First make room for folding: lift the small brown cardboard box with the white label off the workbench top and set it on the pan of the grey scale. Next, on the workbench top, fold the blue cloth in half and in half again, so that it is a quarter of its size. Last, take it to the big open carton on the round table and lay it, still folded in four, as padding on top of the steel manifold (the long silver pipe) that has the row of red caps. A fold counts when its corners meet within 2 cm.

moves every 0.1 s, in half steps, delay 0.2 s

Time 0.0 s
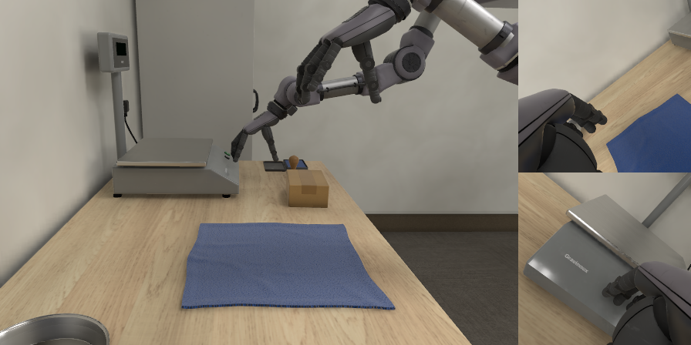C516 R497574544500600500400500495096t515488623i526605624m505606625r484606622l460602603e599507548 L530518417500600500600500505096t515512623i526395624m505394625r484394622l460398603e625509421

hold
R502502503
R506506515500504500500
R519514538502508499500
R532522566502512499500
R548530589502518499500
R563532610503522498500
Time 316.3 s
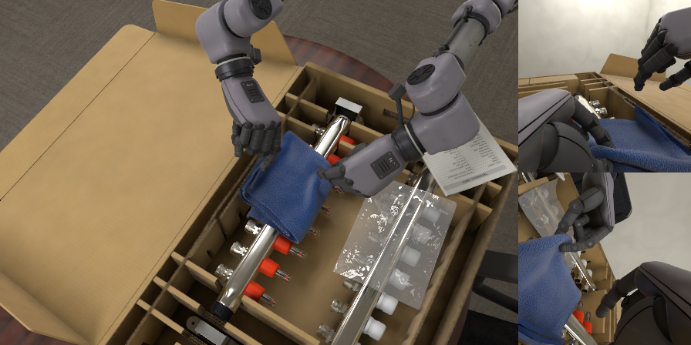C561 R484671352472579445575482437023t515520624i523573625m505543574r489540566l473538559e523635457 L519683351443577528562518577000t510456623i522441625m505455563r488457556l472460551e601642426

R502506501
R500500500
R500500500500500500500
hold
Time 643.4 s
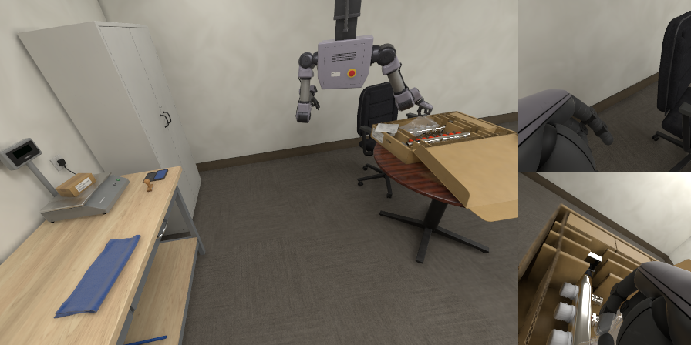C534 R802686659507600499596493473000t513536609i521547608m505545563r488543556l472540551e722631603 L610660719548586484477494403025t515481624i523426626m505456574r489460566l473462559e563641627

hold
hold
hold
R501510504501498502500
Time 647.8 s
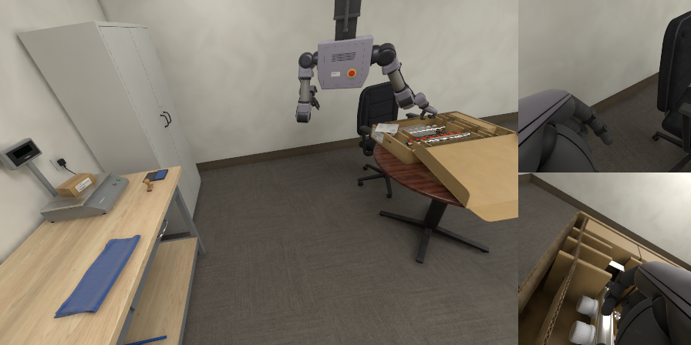C534 R813693663507599507599494485017t515524608i523569609m505544575r489540566l473538559e725628610 L610660719548586484477494403025t515481624i523426626m505456574r489460566l473462559e563641627

hold
hold
R483462504
R465426510
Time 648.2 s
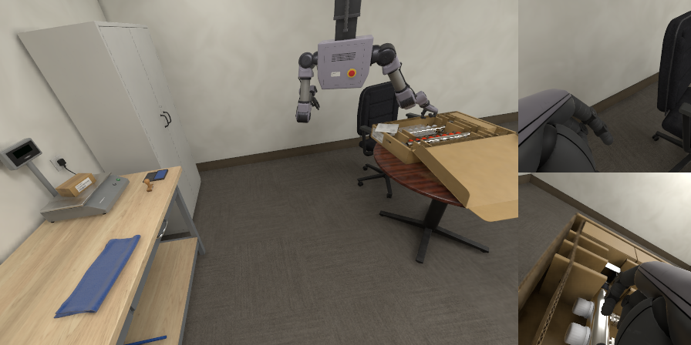C534 R813692662507599508599494485017t515524608i523569609m505544575r489540566l473538559e726628607 L610660719548586484477494403025t515481624i523426626m505456574r489460566l473462559e563641627

R449410511501496502500
R442418512502492503500
R428430512505484504500
R417444514507476507500
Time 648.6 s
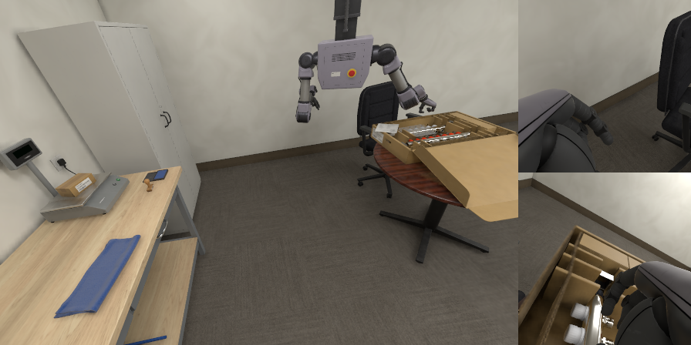C534 R805678664507599508599494486017t515524608i523569609m505544575r489540566l473538559e726628600 L610660719548586484477494403025t515481624i523426626m505456574r489460566l473462559e563641627

R409462513507470510500
R407472514508468511500
R404478516511464512500
R406482515511464512500
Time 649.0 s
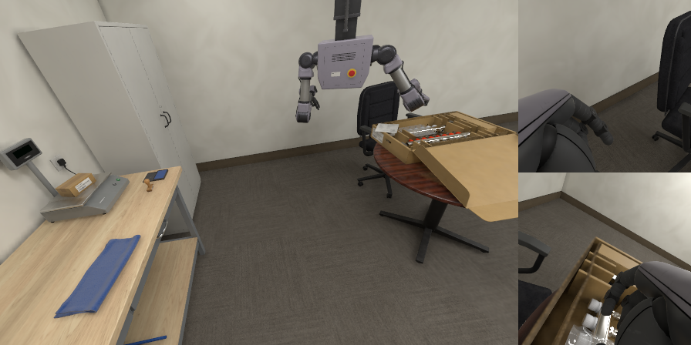C534 R788667667501599513600498503017t515524608i523569609m505544575r489540566l473538559e726627587 L610660719548586484477494403025t515481624i523426626m505456574r489460566l473462559e563641627

R404482516511464512500
R404484516510464510500
R401488519511464509500
R401492519511464512500
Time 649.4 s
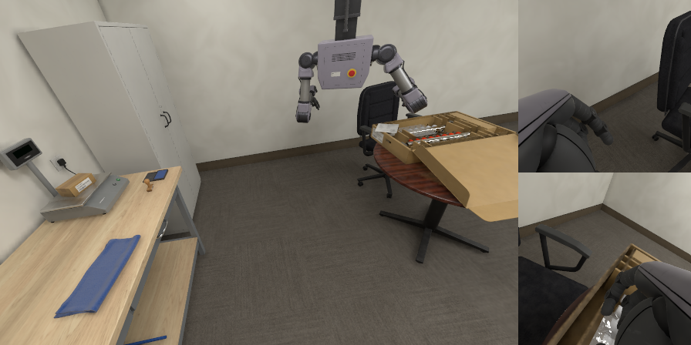C534 R768663671490598519596504527017t515524608i523569609m505544575r489540566l473538559e723625577 L610660719548586484477494403025t515481624i523426626m505456574r489460566l473462559e563641627

R397494521511464512500
R400494521511466512500
R398496523510466510500
R398498523510466510500
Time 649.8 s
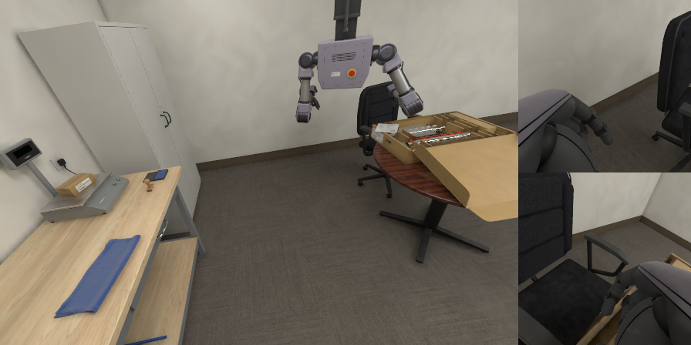C534 R748661675479595523586507550017t515524608i523569609m505544575r489540566l473538559e716628573 L611660719548586484477494403025t515481624i523426626m505456574r489460566l473462559e563641627

R401498523511466509500
R401498523510466510500
R398498523510466510500
R400498524510466510500
